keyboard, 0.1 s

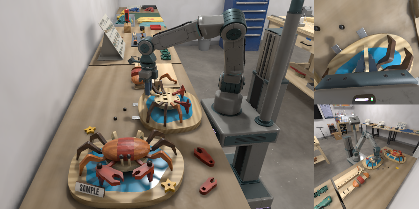R -40 514 1004, 0 100 0, 35 0 94, 10. Base. Camera 593, 0 50 86, 100 0 0

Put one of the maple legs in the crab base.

> f1 x10
